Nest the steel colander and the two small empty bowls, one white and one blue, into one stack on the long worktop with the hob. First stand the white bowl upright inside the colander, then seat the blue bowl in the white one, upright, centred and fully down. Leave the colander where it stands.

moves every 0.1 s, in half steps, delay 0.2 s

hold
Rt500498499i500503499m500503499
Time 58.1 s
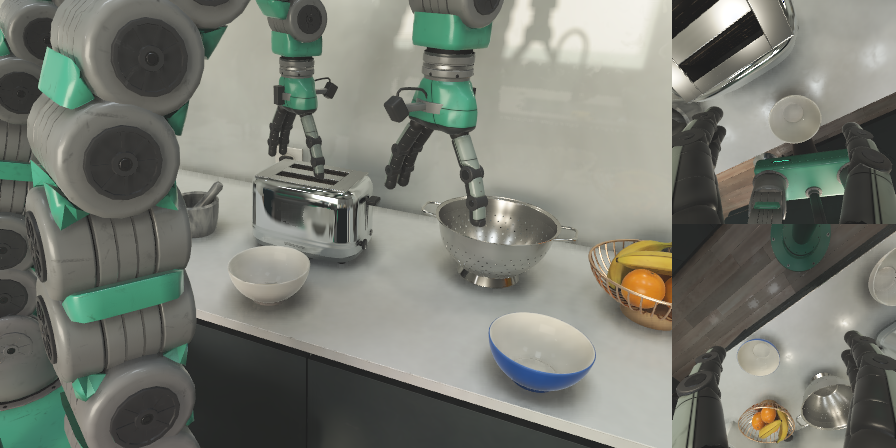C525 R532565413499600504445497584126t500425646i512574647m488574647e482494372 L487584485495600498558502419126t500575645i512426647m488426647e431502451

Rt500490494i500510495m500510495
Rt500481487i500520488m500520488
Rt500477483i500524484m500524484
Rt500482485i500520486m500520486
hold
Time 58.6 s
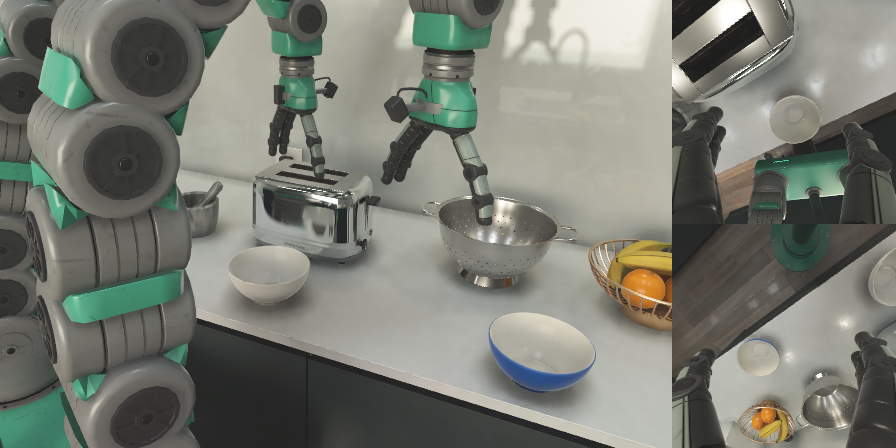C525 R532565413499600504445497584126t500408635i512591637m488591637e482494372 L487584485495600499558502419126t500575645i512426647m488426647e431502451

hold
hold
hold
R497500503 L496500504
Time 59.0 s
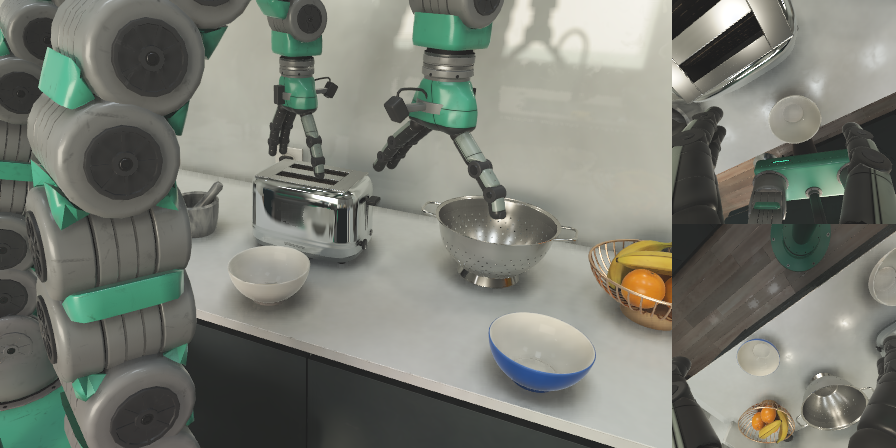C525 R532565413499600504445497584126t500399626i512602629m488602629e482494372 L487584485495600499558502419126t500575645i512426647m488426647e431502451

R493500507 L488500508
R484502515501498499500 L477498519
R476504522 L465498527
R466504528501498499500 L455496536
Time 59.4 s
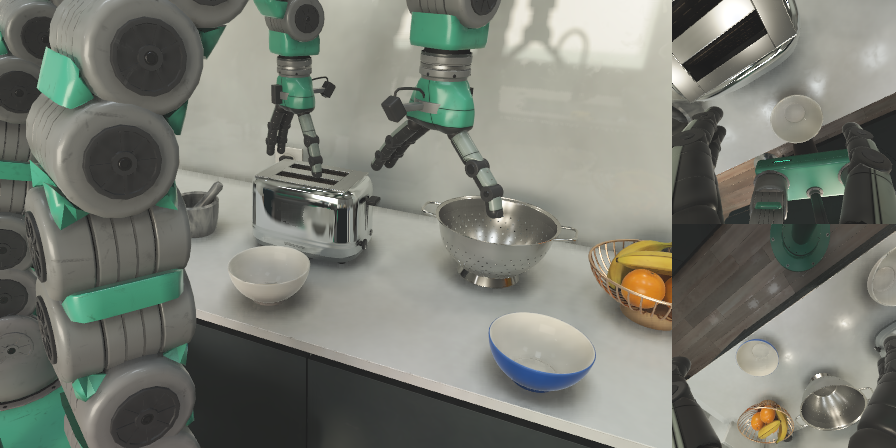C525 R531565414500600504445496583126t500399626i512602629m488602629e481494373 L484583487495600499558502419126t500575645i512426647m488426647e429502452

R459506535501496499500 L444494543
R447506543503496497500 L438494548
R440508550504494496500 L435494551
R435510557504494496500 L435492551
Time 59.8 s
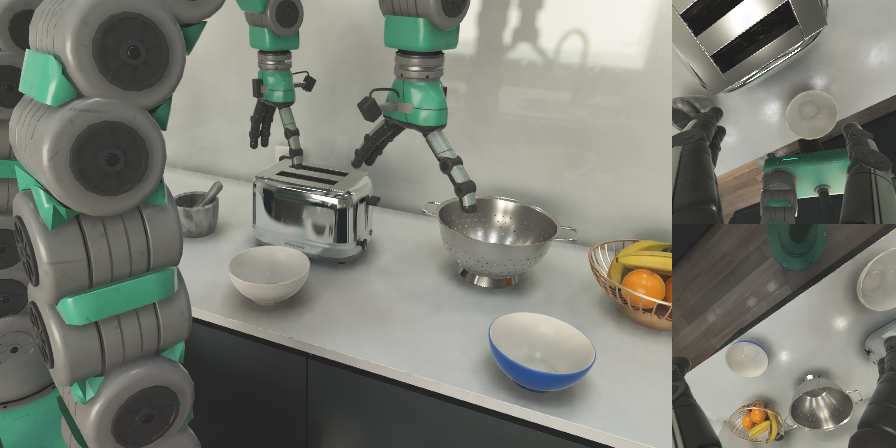C525 R522566421501600505443496582126t500399626i512602629m488602629e475494376 L473582496495600498558501419126t500575645i512426647m488426647e422500456

R432514562504494496500 L434492552
R429518562504494496500 L433492551
R428520561504494496500 L433492551
R428520563504494496500 L436492548
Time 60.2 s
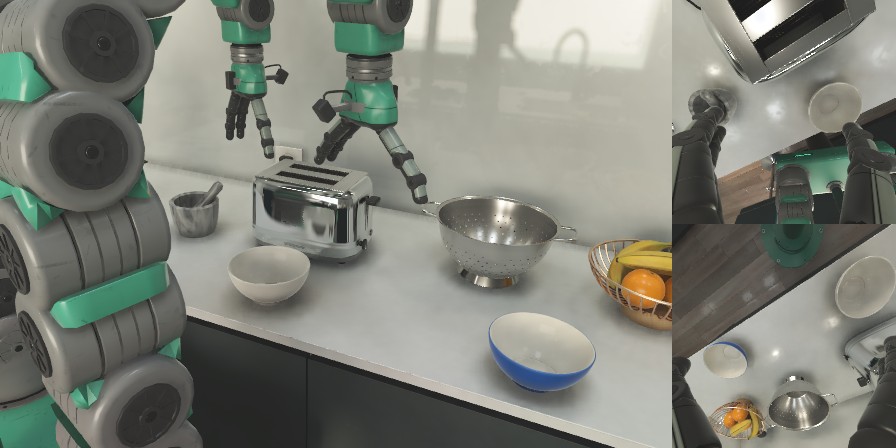C525 R510569432504600508440496580126t500399626i512602629m488602629e467494380 L462581505495600498558501419126t500575645i512426647m488426647e415499460

R429522568504494496500e445516534 L440494547
R429530565504494496500e446518536 L449494539
R432536559506494497500e450520532 L460496531
R434542558506494497500 L475498520
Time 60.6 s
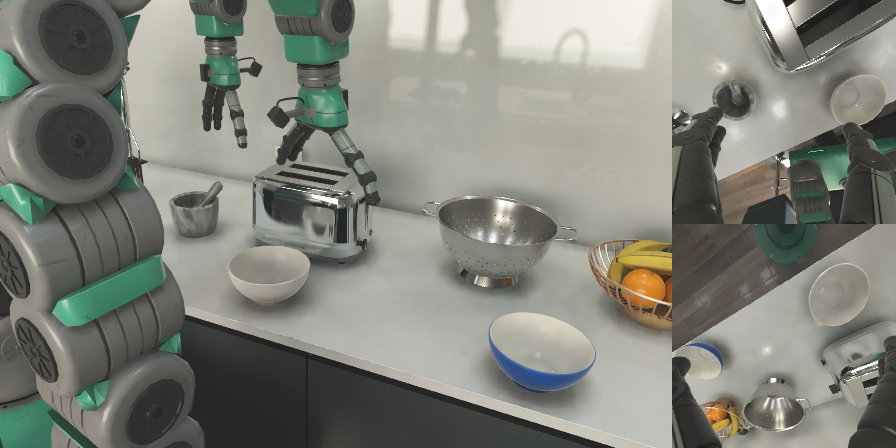C525 R495573445507599510436497577126t500399626i512602629m488602629e455497386 L449580515495600498558501419126t500575645i512426647m488426647e406498466

R438546557504494496500 L485498514
R441554551504494496500
R446558544506492497500
R457562539507494496500
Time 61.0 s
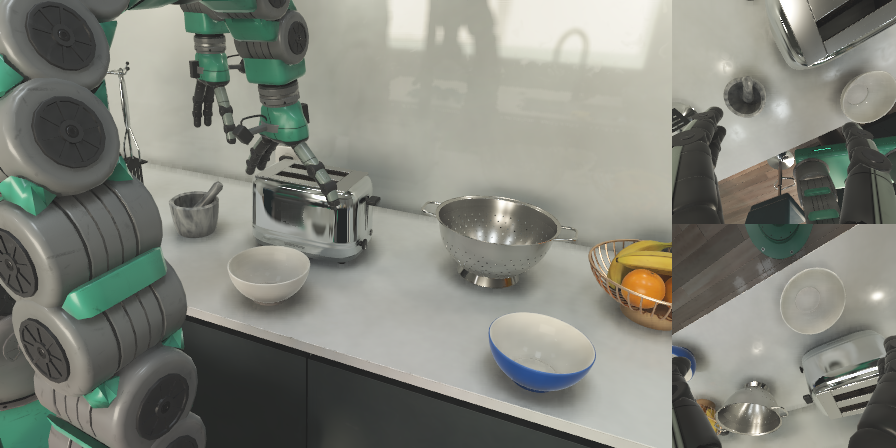C525 R480584458510599513433497574126t500399626i512602629m488602629e443503396 L444579519495600498558502419126t500575645i512426647m488426647e402498468

R466564531504494496500
R478560520504496496500
R484556512504496499500
R491546508504496499500
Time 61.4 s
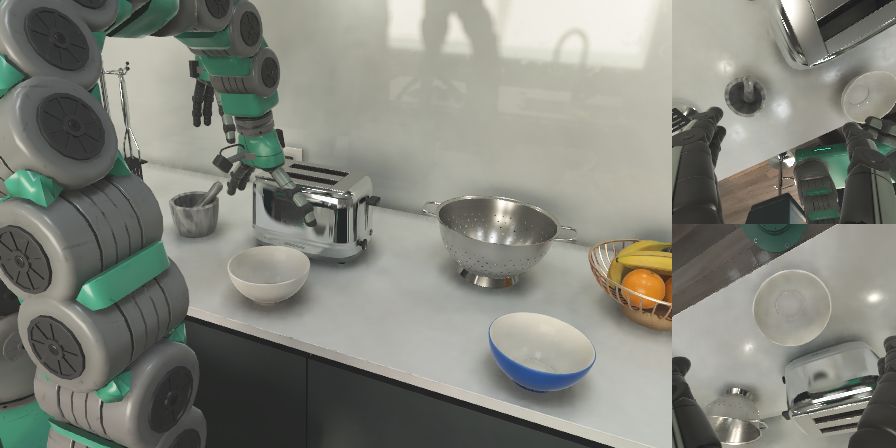C525 R473597465512598516430497571126t500399626i512602629m488602629e437509401 L444579519495600499558502419126t500575645i512426647m488426647e402498468

R496538501
R500526500501498499500
R500516500
hold
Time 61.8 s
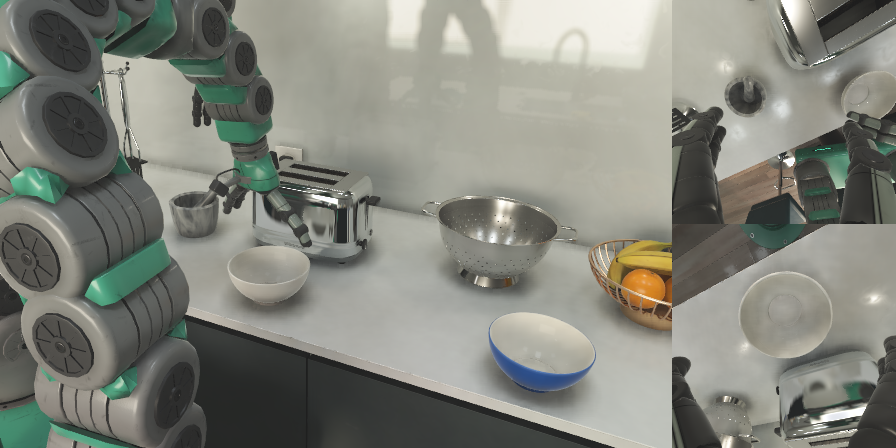C525 R471605466513598518428497570126t500399626i512602629m488602629e437512402 L444579519495600499558502419126t500575645i512426647m488426647e402498468

hold
hold
R500504500
R499512501t500500501
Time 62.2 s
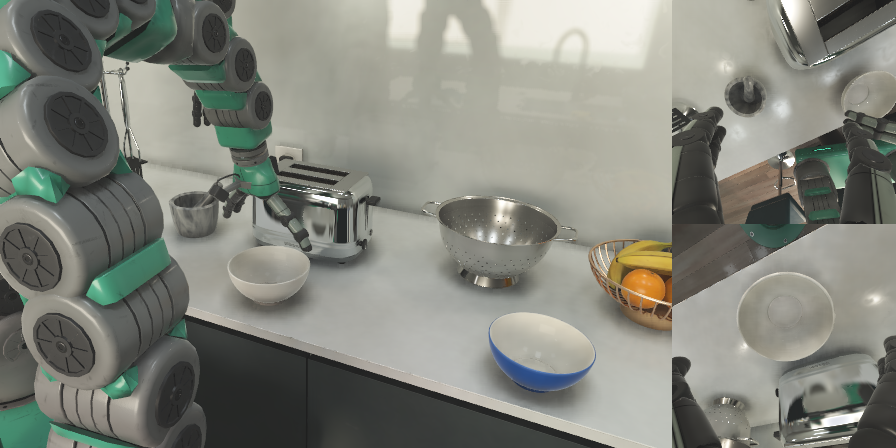C525 R471606466513597518428497569126t500399626i512602629m488602629e437513402 L444579519495600499558502419126t500575645i512426647m488426647e402498468

R498522504i500499501m500499501
R500530506t500502502i500498502m500498502
R500536506t500503502
R498538504i500498501m500498501
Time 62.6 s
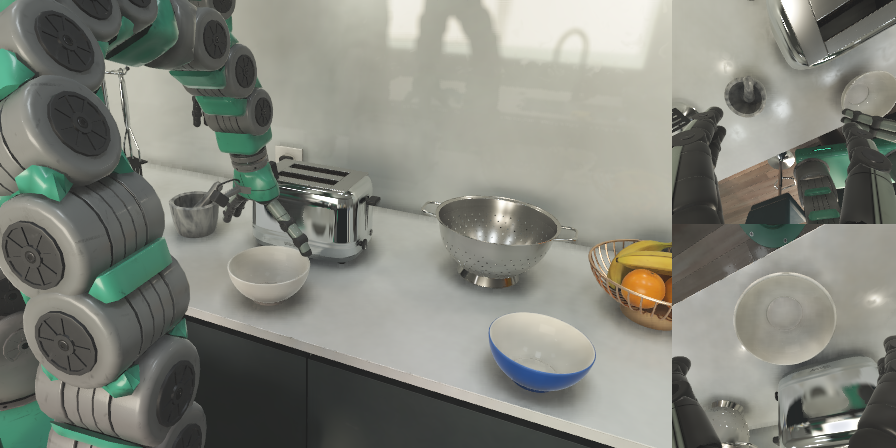C525 R471610467513597518428497569126t500399627i512602629m488602629e437514404 L444579519495600499558502419126t500575645i512426647m488426647e402498468

R499540501t500503502
R499540501t500507505i500496503m500496503
R498536504t500499500i500501499m500501499e494520517
R500532503t500503503i500497503m500497503e495518515
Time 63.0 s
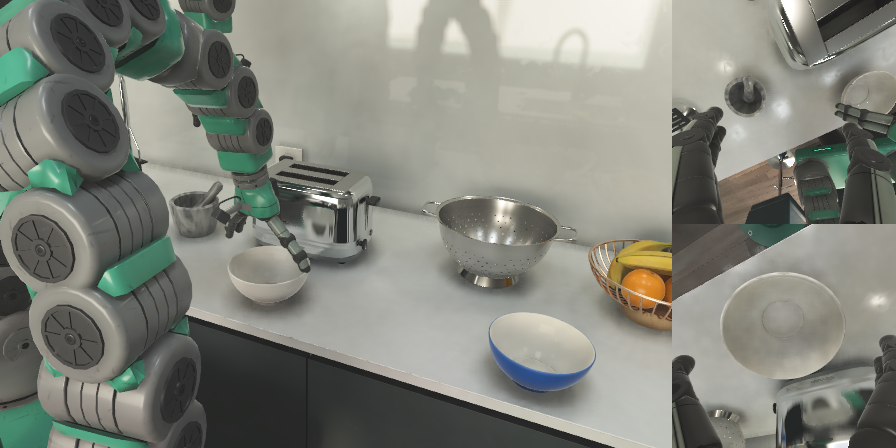C525 R471617467513598518428497569126t500402629i512599631m488599631e438517407 L444579519495600499558502419126t500575645i512426647m488426647e402498468

R501524501t500497499i500499500m500499500e500512511
R500516500t500499499i500499500m500499500e503506506
R501508501
hold
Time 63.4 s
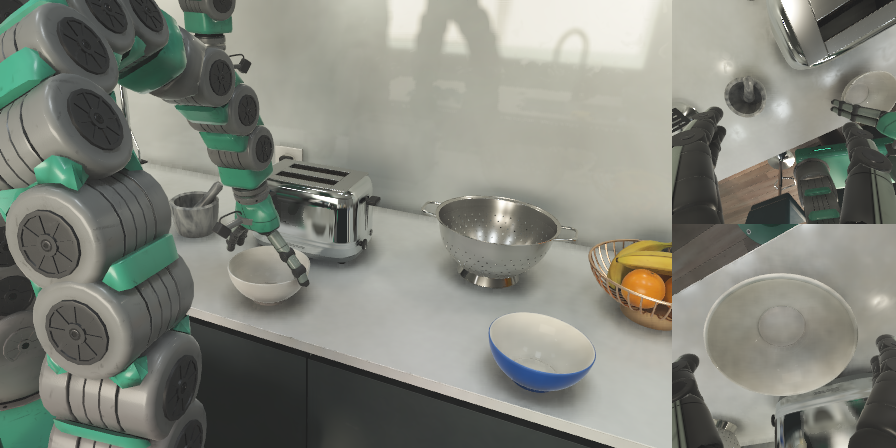C525 R471623468513597518428497569126t500403630i512597632m488597632e437521410 L444579519495600499558502419126t500575645i512426647m488426647e402498468

hold
hold
Rt500505504i500494503m500494503
hold
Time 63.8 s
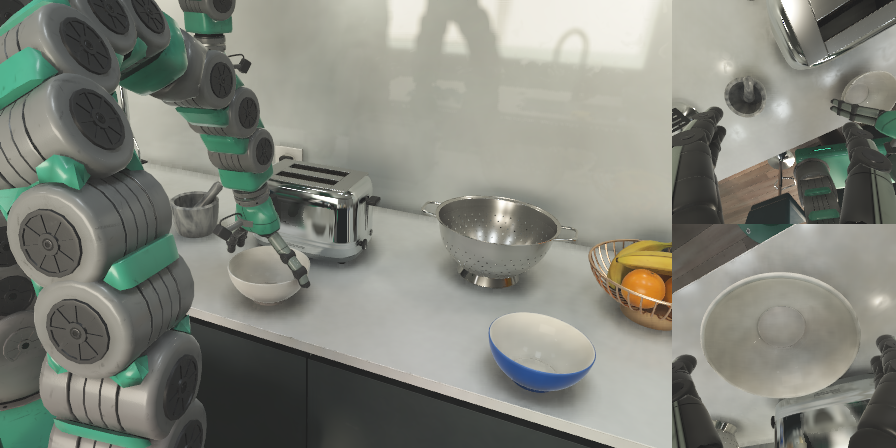C525 R471624468513597518428497569126t500402629i512597632m488597632e438521411 L444579519495600499558502419126t500575645i512426647m488426647e402498468

Rt500505504i500495503m500495503
Rt500504503i500494504m500494504
Rt500504503i500495504m500495504
Rt500503503
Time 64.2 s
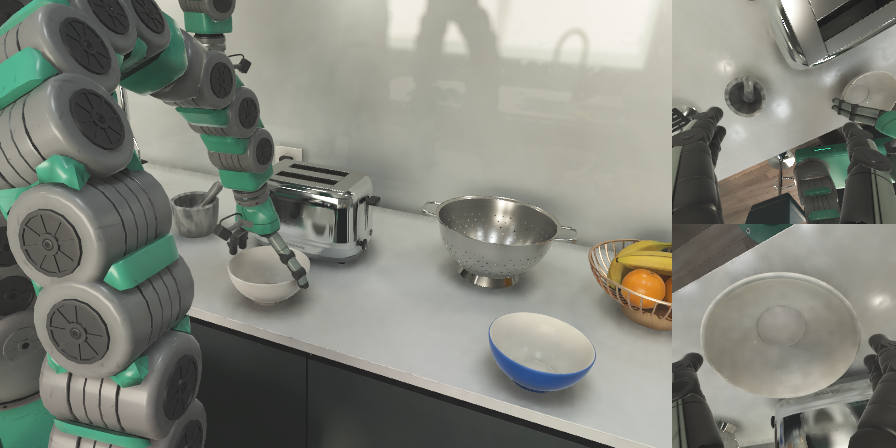C525 R471624468513597518428497569126t500407633i512591635m488591635e438521411 L444579519495600499558502419126t500575645i512426647m488426647e402498468

Rt500503503i500496503m500496503
Rt500504503i500495503m500495503
Rt500506504i500495503m500495503
Rt500506504i500496503m500496503
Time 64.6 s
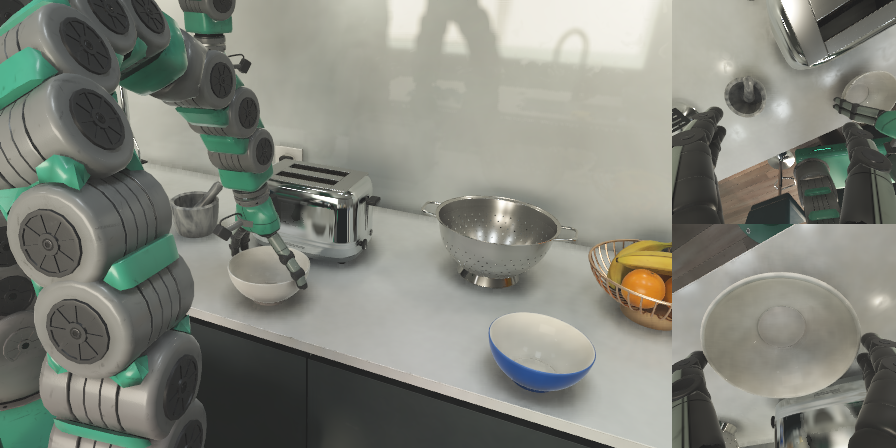C525 R471624468513597518428497569126t500412637i512585640m488585640e438521411 L444579519495600499558502419126t500575645i512426647m488426647e402498468

Ri500497502m500497502
Rt500499499i500496502m500496502
Ri500495503m500495503
Ri500501500
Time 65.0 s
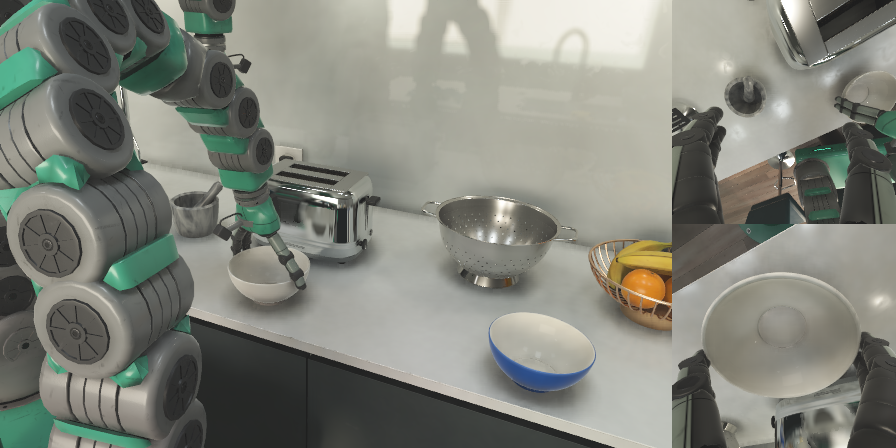C525 R471624468513597518428497569126t500414639i512582642m488581642e438521411 L444579519495600499558502419126t500575645i512426647m488426647e402498468

Rt500505503i500499500m500499500
Rt500513507i500493503m500495502
Rt500520509i500486505m500488504
Rt500521508i500485505m500486505
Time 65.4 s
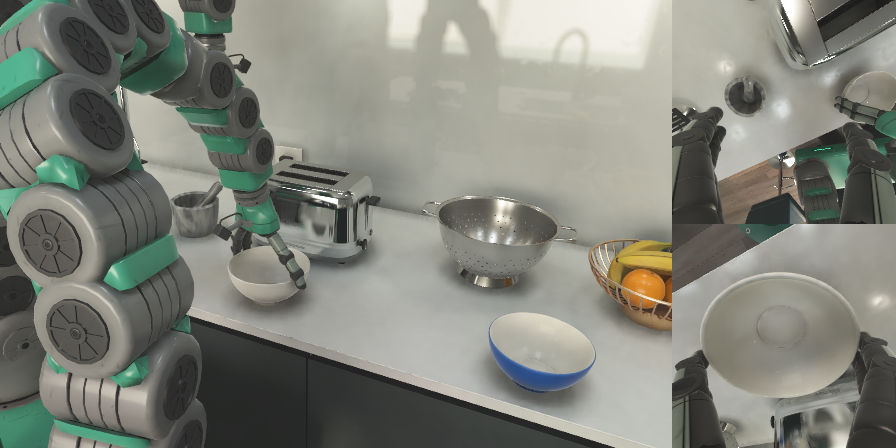C525 R471624468513597518428496569126t500415639i512580643m488580643e438521411 L444579519495600499558502419126t500575645i512426647m488426647e402498468

Rt500521508i500485506m500485506
hold
Rt500520508
Rm500485505
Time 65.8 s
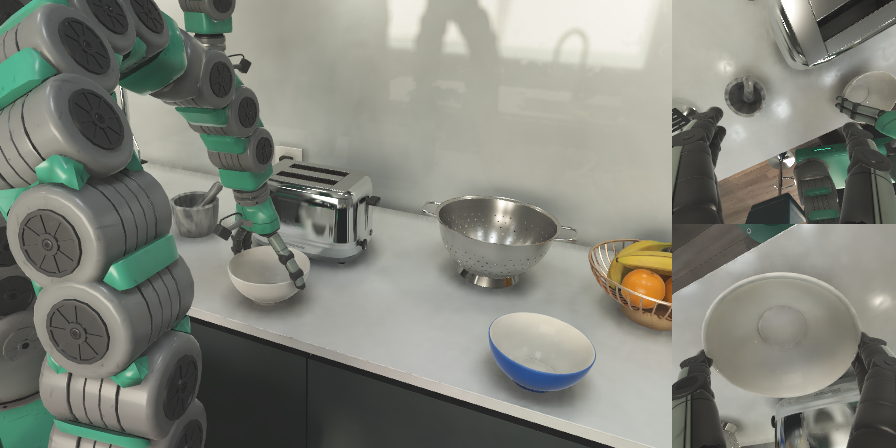C525 R471623468513597518428497569126t500417640i512579643m488579643e437521411 L444579519495600499558502419126t500575645i512426647m488426647e402498468

hold
hold
R500500500
R500494500
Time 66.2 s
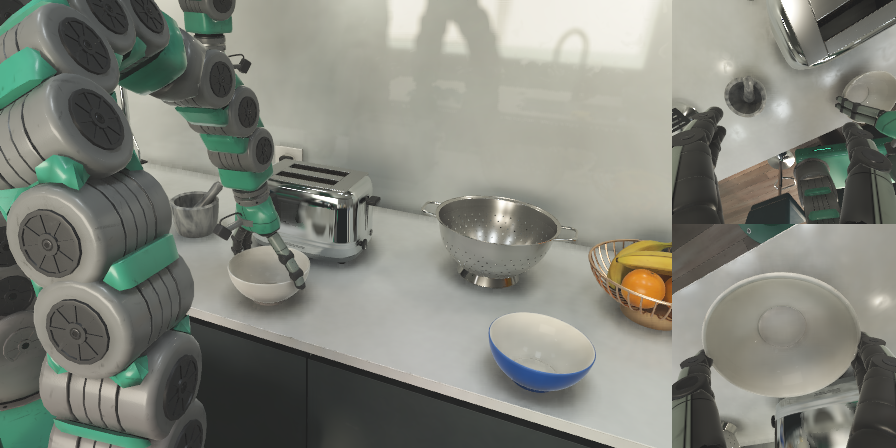C525 R471623468513597518428497569126t500417640i512579643m488579643e437521411 L444579519495600499558502419126t500575645i512426647m488426647e402498468

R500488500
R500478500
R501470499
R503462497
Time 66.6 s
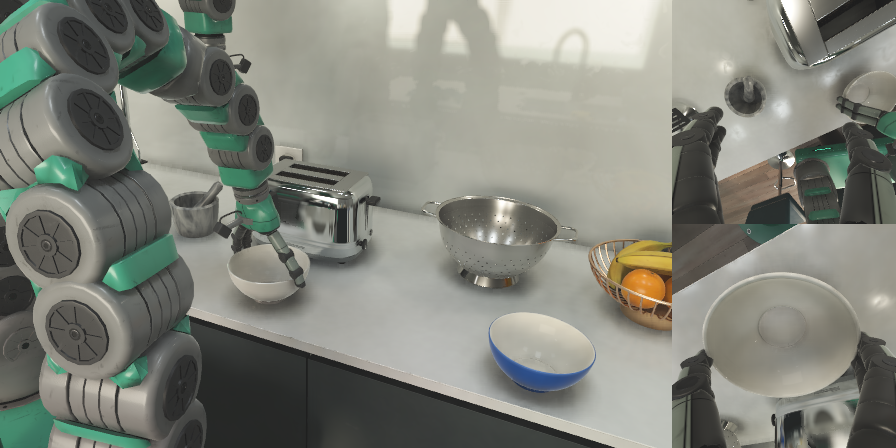C525 R471622468513597518428497569126t500417640i512579643m488579643e437520410 L444579519495600499558502419126t500575645i512426647m488426647e402498468

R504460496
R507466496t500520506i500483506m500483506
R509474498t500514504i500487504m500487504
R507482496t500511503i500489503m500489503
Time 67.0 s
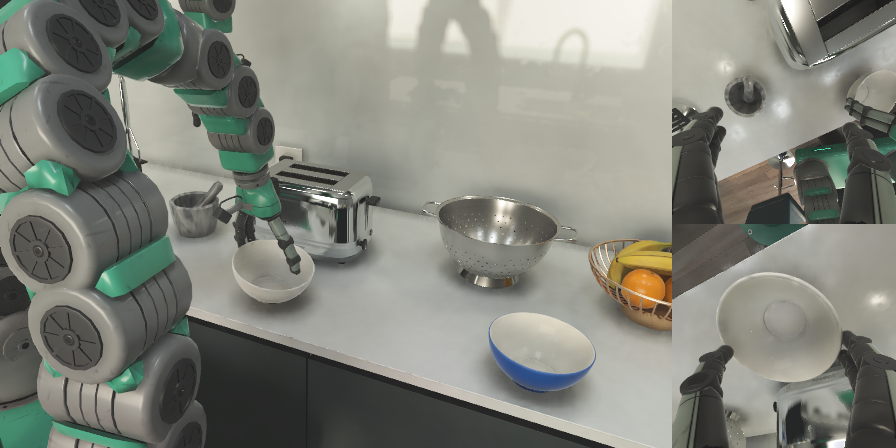C525 R472614467513597519428496569110t500437648i512565649m488565648e438516406 L444579519495600499558502419126t500575645i512426647m488426647e402498468

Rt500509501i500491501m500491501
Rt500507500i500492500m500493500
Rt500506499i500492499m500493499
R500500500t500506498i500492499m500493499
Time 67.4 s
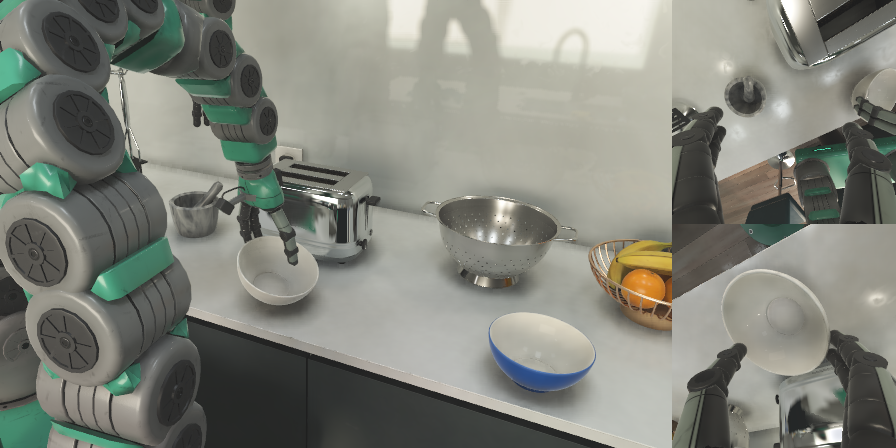C525 R473611467513597519428496569088t500449651i512555651m488555651e438515405 L444579519495600499558502419126t500575645i512426647m488426647e402498468

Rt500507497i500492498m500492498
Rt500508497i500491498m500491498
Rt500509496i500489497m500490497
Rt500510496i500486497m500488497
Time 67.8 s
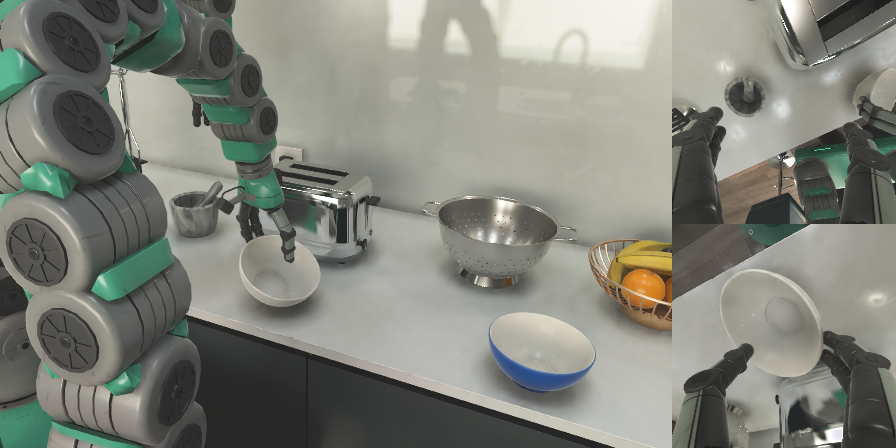C525 R473611467513597519428496569070t500459648i512547649m488545649e438515405 L444579519495600499558502419126t500575645i512426647m488426647e402498468

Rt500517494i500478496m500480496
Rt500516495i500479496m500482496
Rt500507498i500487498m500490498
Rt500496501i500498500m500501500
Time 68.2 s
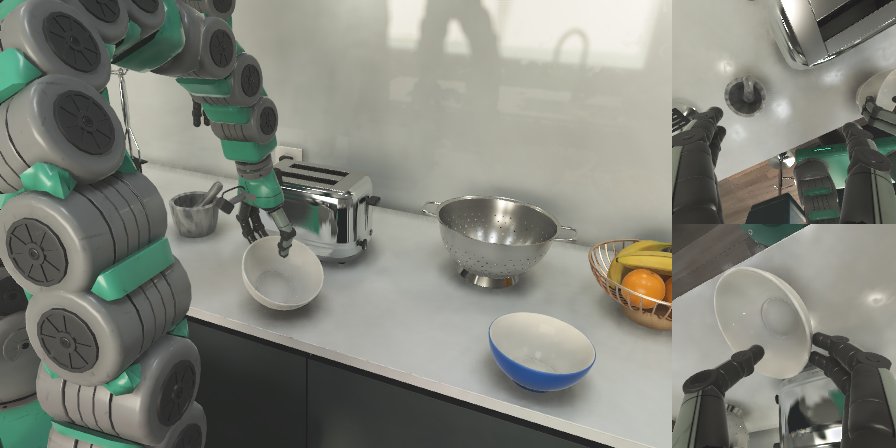C525 R473611467513597519428496569036t500476643i512531645m488527645e438515405 L444579519495600499558502419126t500575645i512426647m488426647e402498468

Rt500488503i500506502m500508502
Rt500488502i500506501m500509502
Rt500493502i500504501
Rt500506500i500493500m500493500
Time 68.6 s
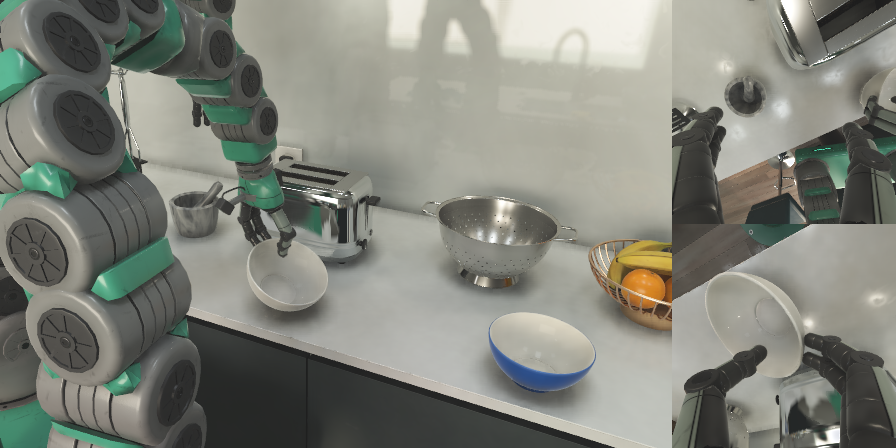C525 R473612467513597518428496569045t500469644i512531646m488531646e438515405 L444579519495600499558502419126t500575645i512426647m488426647e402498468

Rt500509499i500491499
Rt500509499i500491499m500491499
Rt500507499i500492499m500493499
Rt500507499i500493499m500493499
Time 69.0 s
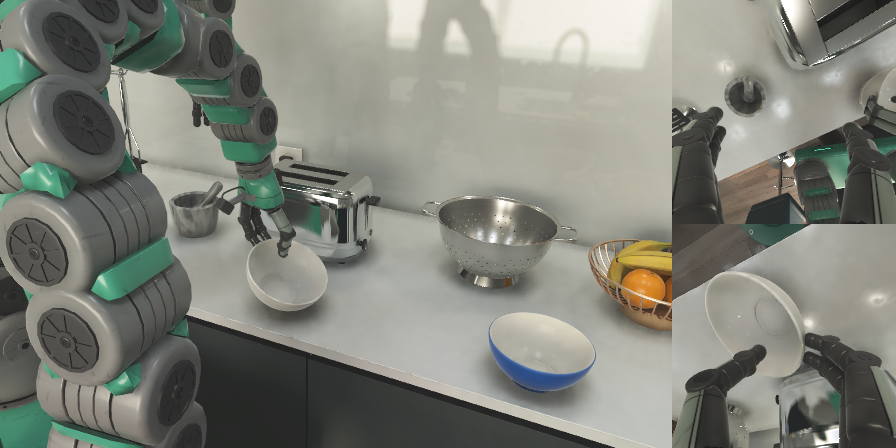C525 R473611467513597518428496569034t500474644i512526646m488526646e438515405 L444579519495600499558502419126t500575645i512426647m488426647e402498468

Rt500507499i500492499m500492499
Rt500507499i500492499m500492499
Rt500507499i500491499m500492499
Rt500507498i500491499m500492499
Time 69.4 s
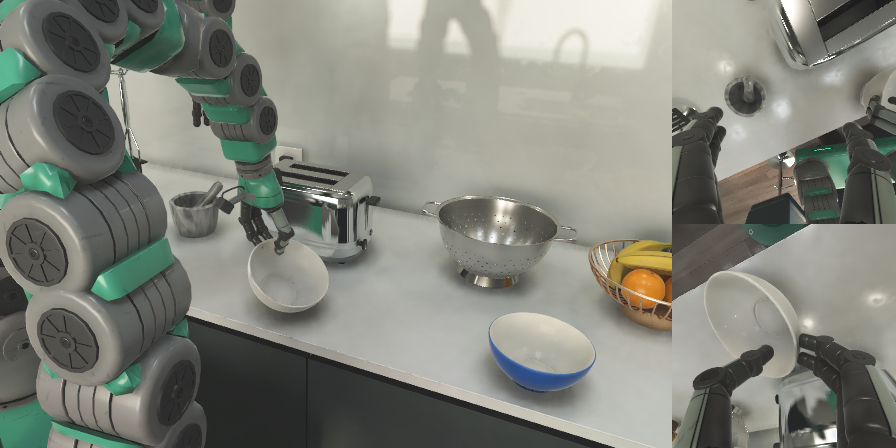C525 R473611467513597519428496569020t500482643i512520645m488519645e438515405 L444579519495600499558502419126t500575645i512426647m488426647e402498468

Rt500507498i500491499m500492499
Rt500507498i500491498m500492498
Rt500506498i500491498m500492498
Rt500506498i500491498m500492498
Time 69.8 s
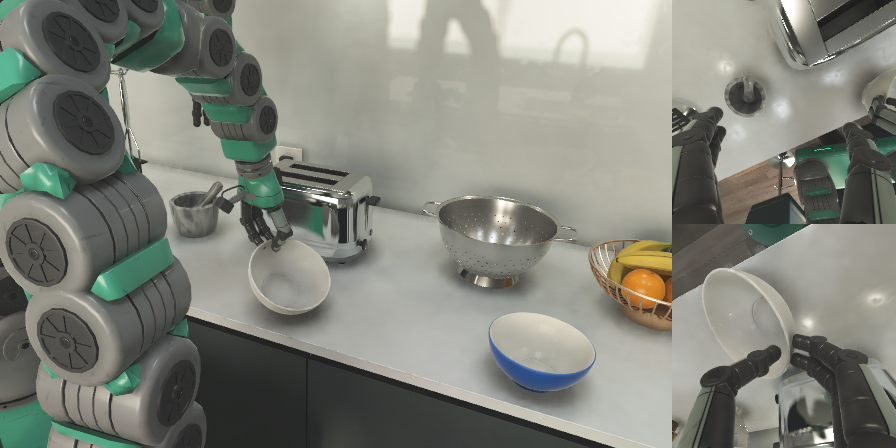C525 R473611467513597519428496569006t500489641i512514644m488512644e438515405 L444579519495600499558502419126t500575645i512426647m488426647e402498468

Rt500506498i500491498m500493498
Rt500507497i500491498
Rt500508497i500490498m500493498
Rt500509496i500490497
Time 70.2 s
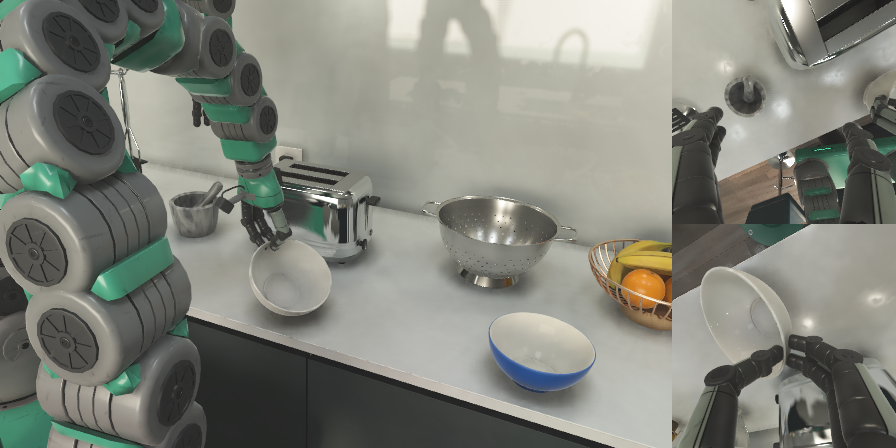C525 R473611467513597518428496569000t500492641i512510644m488508644e438515405 L444579519495600499558502419126t500575645i512426647m488426647e402498468

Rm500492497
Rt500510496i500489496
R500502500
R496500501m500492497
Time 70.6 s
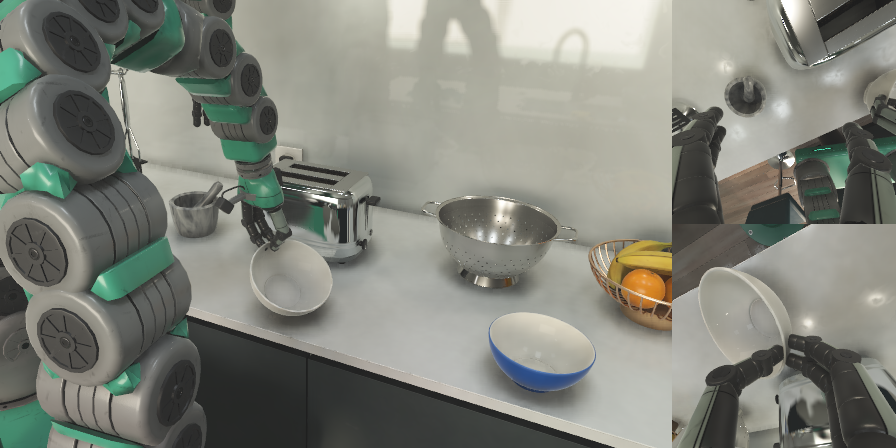C525 R473611467513597518428496569000t500493641i512510644m488508644e438515405 L444579519495600499558502419126t500575645i512426647m488426647e402498468

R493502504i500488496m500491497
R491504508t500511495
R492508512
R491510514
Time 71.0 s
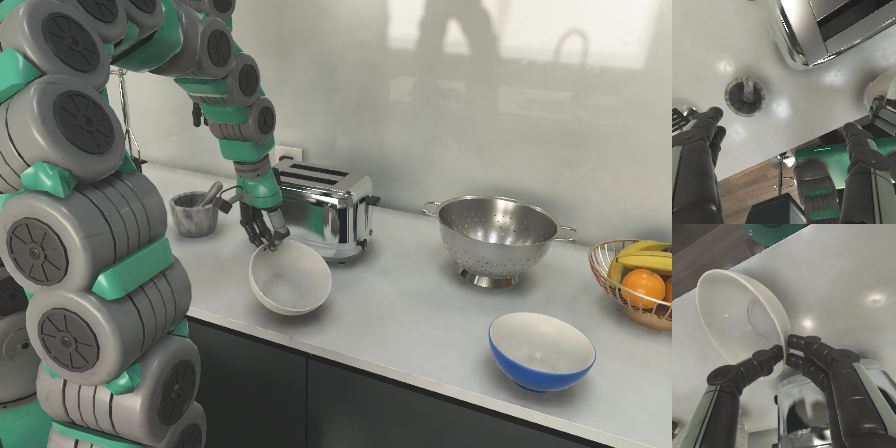C525 R472612468513597518428496569000t500493642i512509645m488507645e437515406 L444579519495600499558502419126t500575645i512426647m488426647e402498468

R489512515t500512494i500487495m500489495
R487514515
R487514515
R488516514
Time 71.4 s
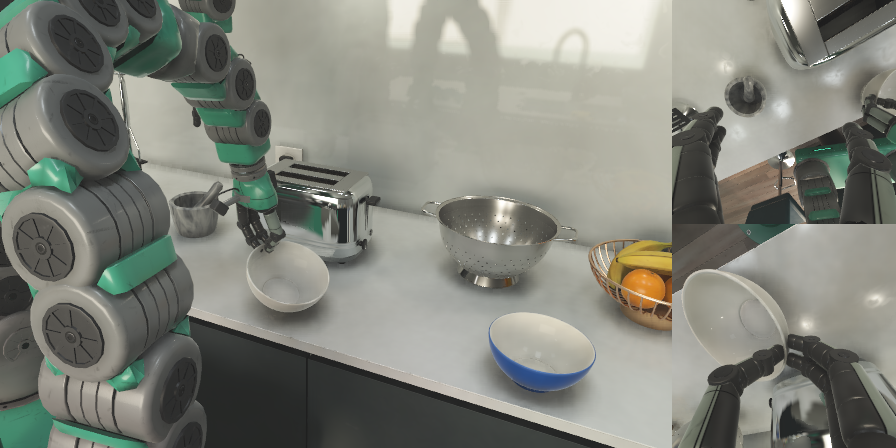C525 R469614471513598518428497569000t500493642i512509645m488507645e436517409 L444579519495600499558502419126t500575645i512426647m488426647e402498468

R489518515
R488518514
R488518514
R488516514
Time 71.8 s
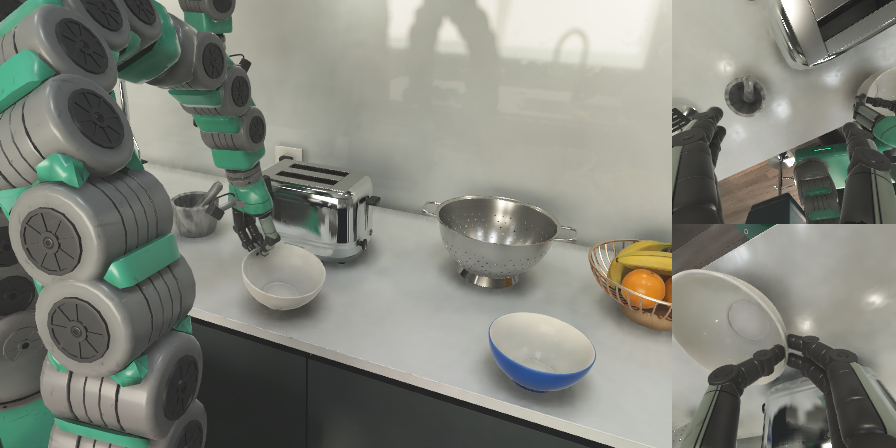C525 R467617473513598518428497570000t500494642i512508645m488508645e435519411 L444579519495600499558502419126t500575645i512426647m488426647e402498468

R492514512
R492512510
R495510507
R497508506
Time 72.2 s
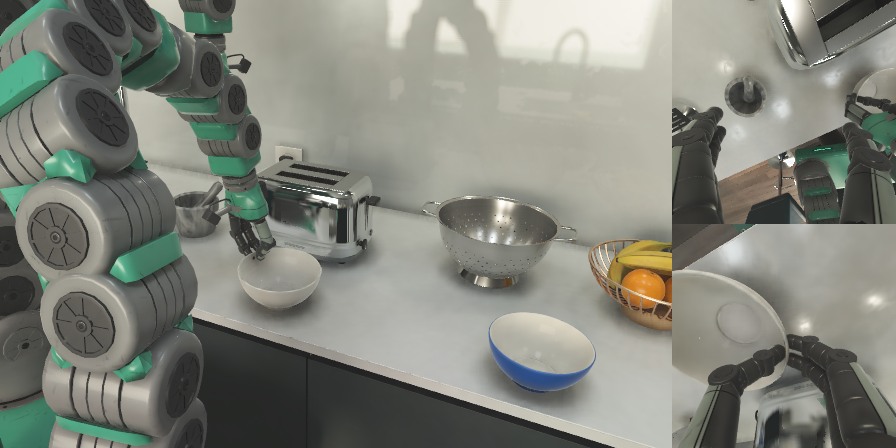C525 R465621476513598518428497570000t500494642i512508645m488508645e434522415 L444579519495600499558502419126t500575645i512426647m488426647e402498468

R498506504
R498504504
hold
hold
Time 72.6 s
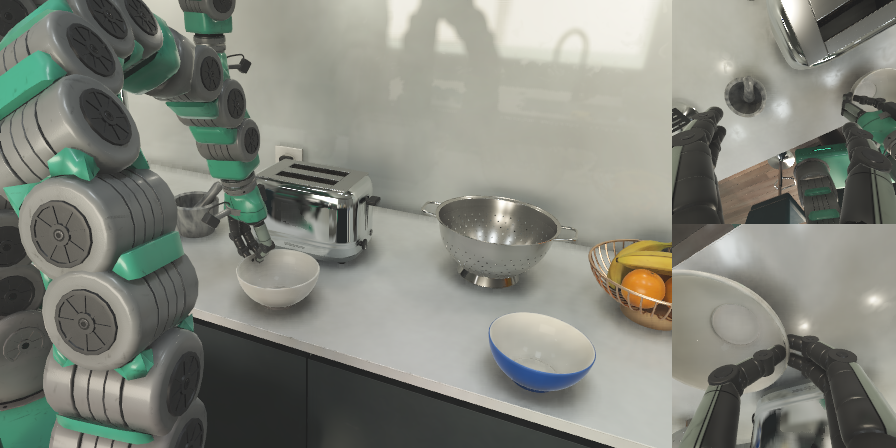C525 R465622477513597518428497569000t500494642i512508645m488508645e434522416 L444579519495600499558502419126t500575645i512426647m488426647e402498468

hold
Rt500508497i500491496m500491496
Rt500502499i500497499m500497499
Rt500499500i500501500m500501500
